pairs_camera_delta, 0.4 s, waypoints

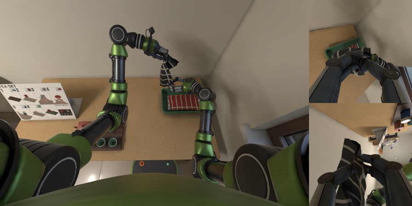R 95 -119 759, -90 -9 42, -30 83 -46, 0, tips 0 -6 140, 12 8 144, -12 7 143. L 54 -244 629, 68 13 72, 71 16 -69, 0, tips 0 4 144, 12 -5 148, -12 -5 147. Base. Camera 1655, 0 -48 -88

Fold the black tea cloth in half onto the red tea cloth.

R: position x=-1 y=+2 z=+0 thumb thumb_x=+0 thumb_y=+18 thumb_z=-10 index index_x=+0 index_y=-17 index_z=-8 middle middle_x=+0 middle_y=-16 middle_z=-7 | L: position x=+0 y=+0 z=+0 thumb thumb_x=+0 thumb_y=-28 thumb_z=-18 index index_x=+0 index_y=+27 index_z=-16 middle middle_x=+0 middle_y=+24 middle_z=-14 | base forward=+0 left=+0 turn_left=+0.0
